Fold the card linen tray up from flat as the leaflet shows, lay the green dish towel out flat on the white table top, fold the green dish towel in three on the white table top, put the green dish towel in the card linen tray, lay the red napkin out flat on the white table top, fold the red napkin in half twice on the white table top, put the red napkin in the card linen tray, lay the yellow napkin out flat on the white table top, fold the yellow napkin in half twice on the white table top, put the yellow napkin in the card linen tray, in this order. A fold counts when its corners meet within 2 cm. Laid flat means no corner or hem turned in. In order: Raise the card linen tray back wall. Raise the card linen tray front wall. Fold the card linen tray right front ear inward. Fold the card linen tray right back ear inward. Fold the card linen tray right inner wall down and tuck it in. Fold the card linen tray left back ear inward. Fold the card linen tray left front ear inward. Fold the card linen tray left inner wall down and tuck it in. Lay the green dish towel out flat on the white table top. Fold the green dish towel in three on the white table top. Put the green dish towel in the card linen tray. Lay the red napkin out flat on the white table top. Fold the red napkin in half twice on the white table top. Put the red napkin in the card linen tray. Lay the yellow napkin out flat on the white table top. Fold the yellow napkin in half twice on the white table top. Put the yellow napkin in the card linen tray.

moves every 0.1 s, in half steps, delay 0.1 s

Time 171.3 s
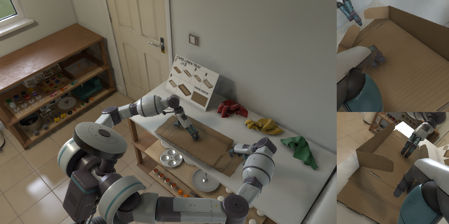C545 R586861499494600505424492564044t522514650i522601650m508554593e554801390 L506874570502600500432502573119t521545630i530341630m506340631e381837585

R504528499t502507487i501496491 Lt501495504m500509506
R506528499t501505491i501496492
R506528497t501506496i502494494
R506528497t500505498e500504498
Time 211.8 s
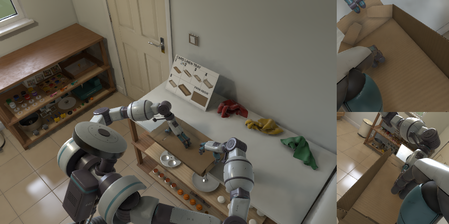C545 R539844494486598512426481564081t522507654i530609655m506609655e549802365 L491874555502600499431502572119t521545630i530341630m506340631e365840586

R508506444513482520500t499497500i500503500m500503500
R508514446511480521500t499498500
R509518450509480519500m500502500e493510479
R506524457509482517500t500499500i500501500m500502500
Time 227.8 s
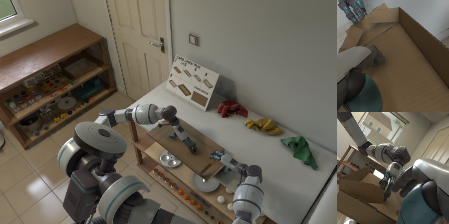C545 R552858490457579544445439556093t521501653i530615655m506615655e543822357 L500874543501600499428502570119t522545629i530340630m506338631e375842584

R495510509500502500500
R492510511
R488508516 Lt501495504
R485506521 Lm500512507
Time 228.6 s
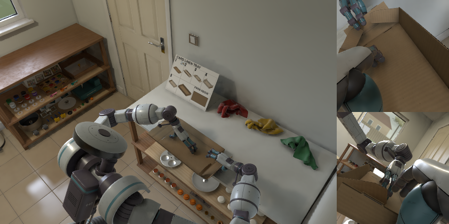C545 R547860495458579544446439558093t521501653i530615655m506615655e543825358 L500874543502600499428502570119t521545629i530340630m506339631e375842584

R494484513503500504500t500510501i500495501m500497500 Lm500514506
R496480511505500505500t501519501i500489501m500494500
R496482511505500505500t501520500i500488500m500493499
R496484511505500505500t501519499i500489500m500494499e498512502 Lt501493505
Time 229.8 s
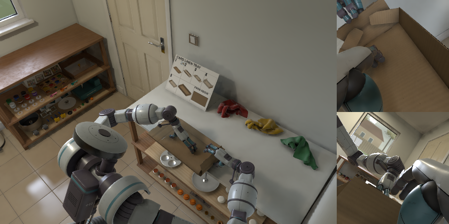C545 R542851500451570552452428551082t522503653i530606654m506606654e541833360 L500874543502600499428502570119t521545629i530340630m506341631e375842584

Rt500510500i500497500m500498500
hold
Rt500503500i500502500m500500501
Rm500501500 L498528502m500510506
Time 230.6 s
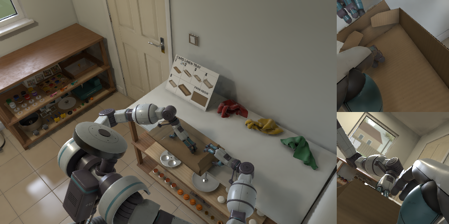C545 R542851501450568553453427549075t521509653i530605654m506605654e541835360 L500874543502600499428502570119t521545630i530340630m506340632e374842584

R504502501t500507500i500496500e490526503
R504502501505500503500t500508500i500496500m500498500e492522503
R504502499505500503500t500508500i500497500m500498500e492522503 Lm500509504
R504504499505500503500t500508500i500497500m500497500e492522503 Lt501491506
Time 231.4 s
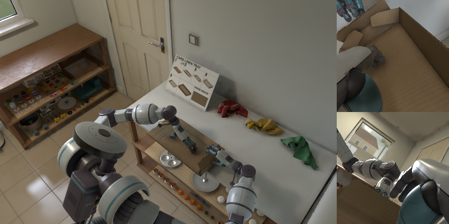C545 R543851500447563556457423546063t521515653i530597654m506600654e537844361 L500874543501600499428502570119t522544630i530340630m506340631e375841584

Rt500507500i500497500e493522505
R504506501502498502500m500498500
R504506501502498502500t500507500i500497500m500498500e491522507 L500526502m499509505
R506508501503500504500m500497500e489524506 Lt501493505
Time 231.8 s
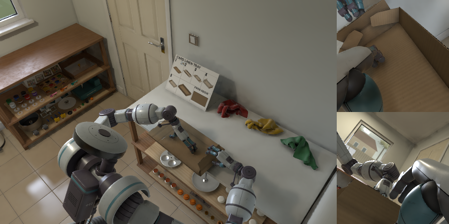C545 R544851499446562557457421545057t521518653i530594654m506597654e536848362 L500874543501600499428502570119t522544630i530340630m506340631e375842584

R504510499t500506500i500497500e489524506
R504508501t500506500i500497500m500497500e489522508 Lt500493505
R504510501500500502500t501505499i500496499e489522508
Rt501505499i500495499m500497499e489522508
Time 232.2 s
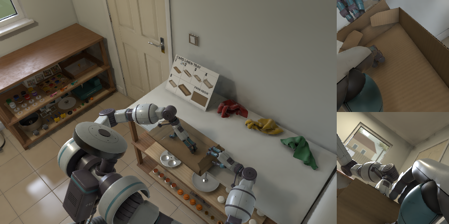C545 R544852498445560558459420543051t521522654i530593655m506594654e534853363 L500874543501600499428502570119t522544630i530340630m506340631e375842584

R502508502500500500500t500505499i500495499e491520507
R501506504493500493500m500497500e499508508
R499504506486500488500t500504500i500498500 Lt500493505
R496502511484500486500
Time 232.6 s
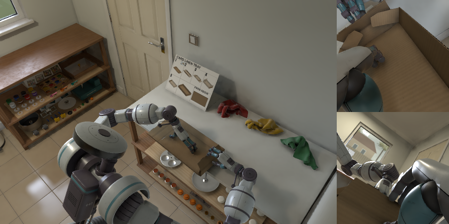C545 R545852498446561558458421545045t521526653i529589654m506593654e532856365 L500874543501600499428502570119t522544630i530340630m506340631e375842584

R496504511486500486500m500497499
R495506509486500486500t501504499i500497500m500496499
R497506509484500486500
R497506509484500488500i500496500
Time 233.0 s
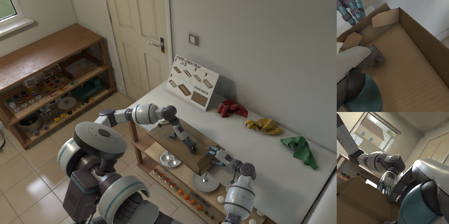C545 R544853499453572550450431552045t521526653i529589654m506593655e535851365 L500874543501600499428502570119t522544630i530340630m506340631e375842584

R497508507486500488500 Lt500494505
R497508507486500488500t500505500
R497508507486500488500
R497508507488500488500t501506500i500495499
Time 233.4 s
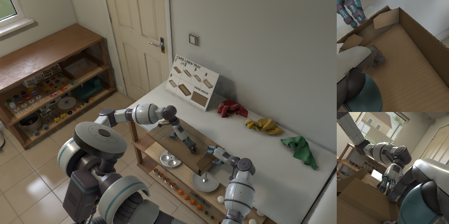C545 R543853500460581543444441559045t521526653i529589655m506593655e538847366 L500874543501600499428502570119t522545630i530340630m506340631e375842584

R497510507488500490500m500495499e510478502 L498526502m499508505
R499510506488500490500t501506499
R499512504488500490500t501507499 Lt500493505
R499512504488500490500i500494499
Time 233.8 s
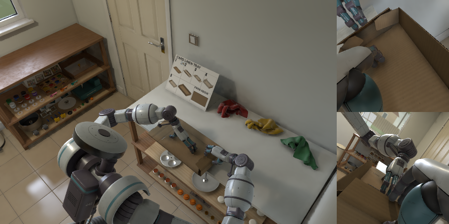C545 R543854500467587536440451563044t521527653i529589655m506593655e540842367 L499874543502600499428502570119t521545630i530340630m505340631e375842584

R499512504489500492500t501508499i500493499m500494499 L500526502
R499512506489500492500t501508499
R499512506489500492500t501509499i500492499m500493499
R499512506491500491500t501510498i500491498
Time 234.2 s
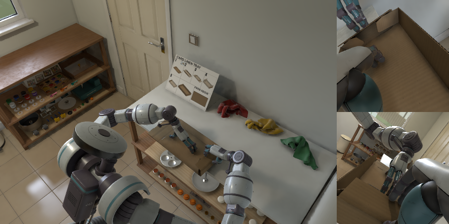C545 R542854500473592529437460567044t521528653i529590655m505594655e541840368 L499874543502600499428502570119t521544630i530340630m505340632e375842584

R499514506491500491500t501511498m500492498 Lm500508504
R499514504491500493500t501509498i500492498m500493498
R501514504491500493500 Lt501494505
Rt501508499
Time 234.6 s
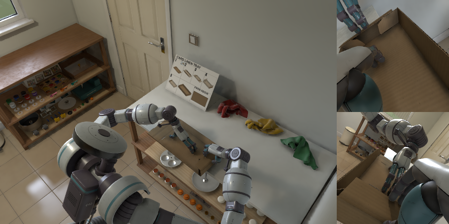C545 R542854501478595524435468569043t521528653i529590655m505594655e543838370 L499874543502600499428502569119t521544630i530340630m505340631e375842584

Rt501510498
Rt501512498i500490498m501492498
Lt501494505
Lm500507504
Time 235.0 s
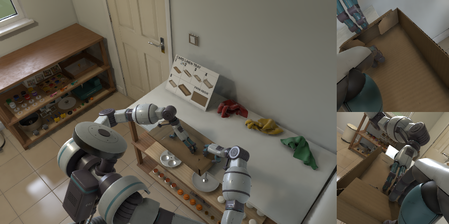C545 R542855501480595522434470569041t521529652i529589654m505593655e543837370 L500874543502600499428502570119t521545630i530340630m505340631e375842584

Rt501507499i500492499m500494499
Rt501505499i500494499
Rm500495499
R502516502498498498500t501502500i500497499m500496499 L500528502t502493505m501507504
R502516502496498499500t501497501i501500500m500497500
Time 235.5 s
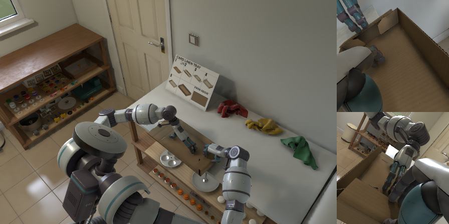C545 R542854501480596522434471570039t521531652i529588654m506592655e543837370 L500874543502600499428502570119t521545630i530340630m506340631e375842584

R502516502494500499500t500495501i501502500m500498500
R502516502493500497500t500493501i501503500m500499500
Rt500492502i500503501
R500516502495500497500t500491502i500503501
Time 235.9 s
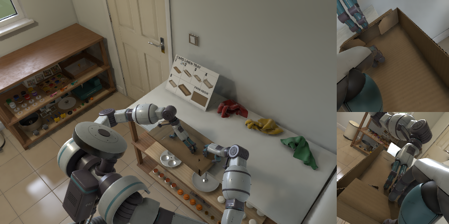C545 R542855501483597519434474570040t521530652i530589654m506592654e544836371 L500874543501600499428502569119t521544630i530340630m506340631e375842584

R500520502t501491501m500498500
R500522502496500499500
R500522502496500499500t501500500m501495500 Lt501494505m500507505
R500520502493500497500t500504500i500498500m501498500
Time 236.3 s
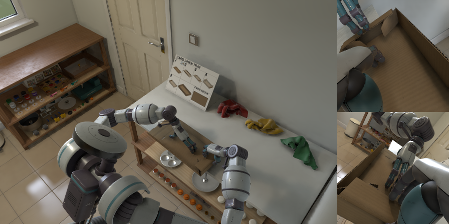C545 R542856501484597518433476571051t522521654i530592655m505594655e544836371 L500874543501600499428502569119t522544630i530340630m506340631e375842584

R502522502493498497500t500511499i500494499m501496499
R502520502493498497500t500517497i500489498m500494498
R502520502493500497500t501523495i500484497m500490498
R501520504493500495500t502526493i500481495m500488497
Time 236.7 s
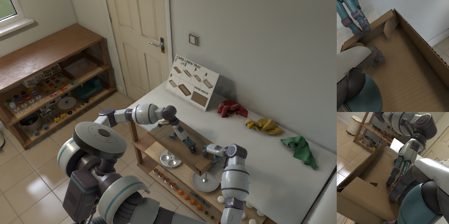C545 R542857501486598516433479571046t522527653i530591655m506596655e544836372 L500874543502600499428502569119t521544630i530340630m506340632e375842584

R503518504493500495500m501487497
R503518504493500497500t502524494 Lm500507504
hold
hold
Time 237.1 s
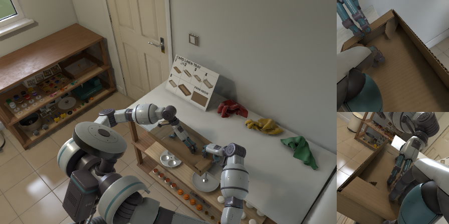C545 R542857501488598514433482572045t522528653i530592655m506596655e544836373 L500874543502600499428502569119t521545630i530340630m506340632e375842584

hold
L498516502m500506504
L498506502
L500492502
L500480502m500505502
R502516500496500499500 L501470504t502497502m500500499
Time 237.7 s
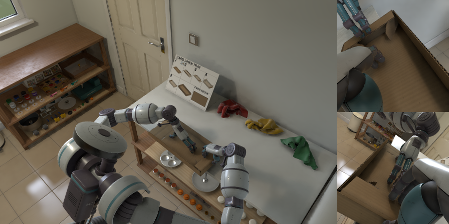C545 R542857501488598514433482572045t522528653i530591655m506596655e544836373 L499873543501600499428502570119t521542632i530340630m506344635e375841584

L501470506t500503497m500495497
L500476510t499505496m500494497
L498484514t499505496
L500492512
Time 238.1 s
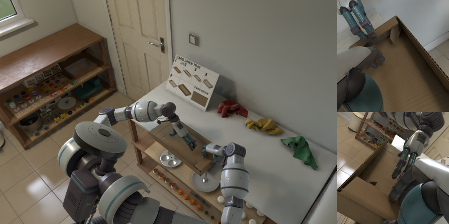C545 R542857501488598513433482572045t522528653i530591655m506596655e544836373 L499867545501600498428502569119t522541632i530340630m506341633e375839585

hold
hold
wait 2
L502504502
L505506503
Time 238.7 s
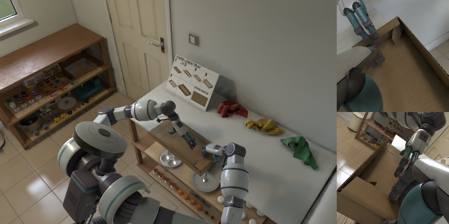C545 R542857501488598513433482572045t522528653i530591655m506596655e544836373 L498866546501600498428503569119t522544630i530340630m506340632e374838586

hold
hold
hold
Lt506497503i500499500
Lt540472513i502496498m500495501
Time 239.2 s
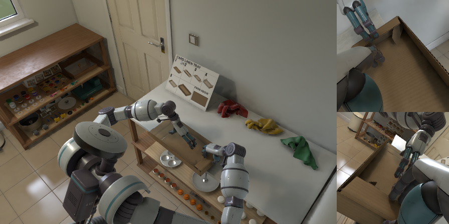C545 R542857501488598513433482572045t522528653i530591655m506596655e544836373 L499866546501600498428503569119t522544630i530340630m506340632e375839585

Lt573432508i504492496m500484500
Lt577393484i506486491m501476497
Lt537374458i505490494m501478492
Lt486391450m501491497
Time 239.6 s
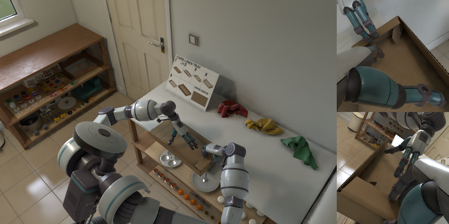C545 R542857501488598513433482572045t522528653i530591655m506596655e544836373 L499866546501600498428503569119t606462632i535328624m506318630e375839585

Lt466434470i502497497
Lt469470488m500499500
Lt484491499m500498498
L502502500t492497501i500499499e497486507
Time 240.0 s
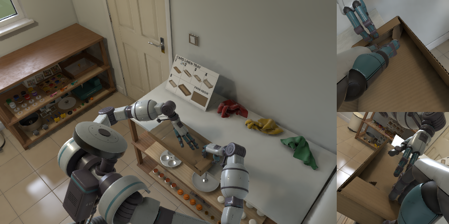C545 R542857501488598513433482572045t522528653i530591655m506596655e544836373 L499866546501600498428503569036t578374591i538324620m507312627e375839585

Lt499500501e494466513
Lt499500501e493452517
Lt499500500e493448517
Lt497499500e493448517
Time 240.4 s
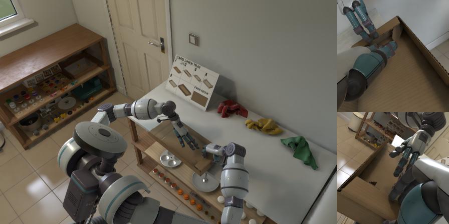C545 R542857501488598513432482572045t522528653i530591655m506596655e544836373 L499867546501600498428502569036t575373592i538323619m507311626e374833588

Lt500500499e494450515
Lt500499500
Le497484505
Re502496500
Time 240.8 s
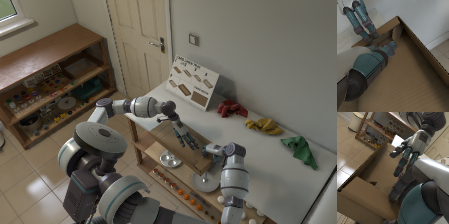C545 R542857501488598513432482572045t522528653i530591655m506596655e544836373 L499866546501600498428502569036t574373592i538323619m507311626e373824591

Lt499499500
hold
hold
L502502502500508500500t499500500
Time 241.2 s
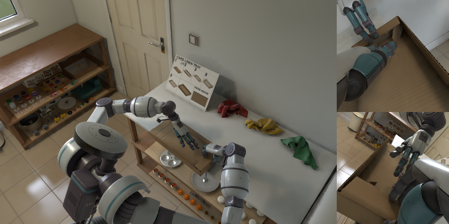C545 R542857501488598513432482572045t522528653i530591655m506596655e545835373 L499866546501600498428503569035t574372592i538323619m507311626e373823591

L502502502498516498500
L502506500498520498500
L504508499498520500500
Rt503524494i499480495m500486496 L506508499500524500500
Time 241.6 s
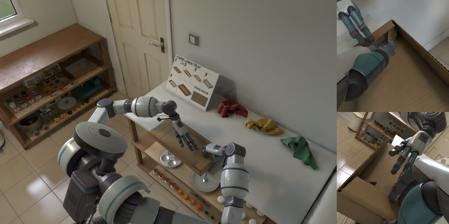C545 R542857501488598513432482572045t522528653i530591655m506596655e545835373 L499867546502600496436504577035t573372592i538323619m507311626e374824590

L506508499498526500500
L506512497498528498500
L505514495498530498500
Rt503525494 L507516495498530500500e535504491
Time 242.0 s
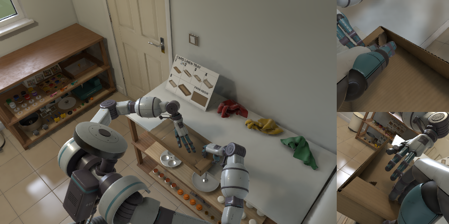C545 R542857501488598513432482571045t522528653i530591655m506596654e545835373 L500869545503600495452506587035t573372592i538323619m507311626e379826589

L511516494498532500500e541504490
L517520489496532499500e547510487
L522528485494532499500
L529530477494530501500
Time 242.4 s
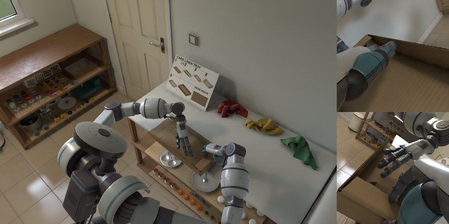C545 R542858501488598513432482571045t522528653i530591655m506596654e545835373 L502872543503600492473509596035t573372592i538323619m507311626e387828587

L536530470496530501500
L538526468496528501500
L536520470496524501500
L530514473498516500500e546502481
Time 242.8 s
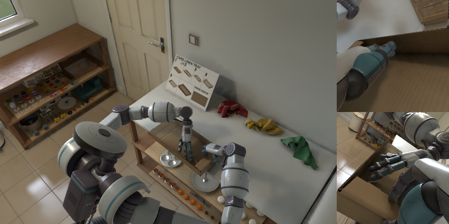C545 R542858501488598513432482571045t522528653i530591655m506596654e545835373 L508877537501599487494513599035t573372592i538323619m507311626e400833582

L527508476e532498487
L525502478500502500500e525498490
L521502479e521500491
L514502488
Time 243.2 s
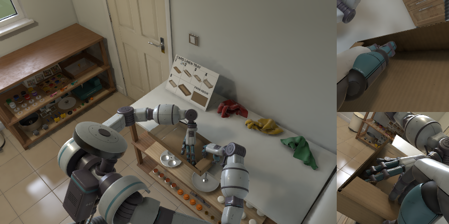C545 R542858501488598513432482571045t522528653i530591655m506596654e545835373 L513879532500599486500514599035t573372592i538323619m507311626e408833578

Lm499501501
hold
Lm497500501
Lm496500501
L506502499500494500500m496500500
L512504496500488500500m496500500
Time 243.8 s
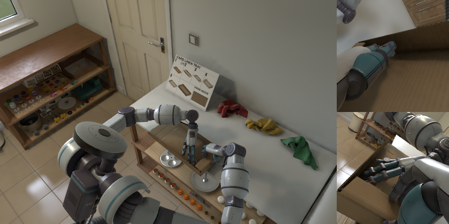C545 R542857501488598513432482571045t522528653i530591655m506596654e545835373 L514878531500599486500514599035t573372592i538323619m508311626e410833577

L513504494500486502500
L515504494500484502500m493499499
Rt502527493i500482496m500489498 L515502494503484504500
L515502494503482504500m491500500
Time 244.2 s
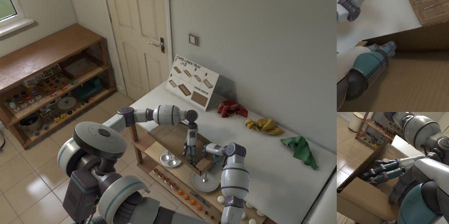C545 R542857501488598513432482572045t522526653i530588654m506594654e545835373 L515878530502599485495515599035t573372592i538323619m513311626e408834578

R502504502500500500500t502527493i500486497 L502504502500502500500m487500500
R502504502 Lm484500500
Lm488500499
Lm492500500
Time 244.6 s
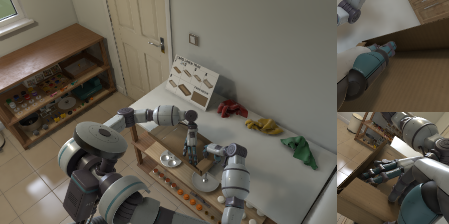C545 R543857501487598515433480571045t522525653i530587654m506593654e545835372 L516879530504599484497516599036t573372592i538323619m506310625e408835577

Lm493500500
hold
R498504500498500500500t502523495i500489498m500492498 Lm496500500
R498502500502500502500t501521496i500490499
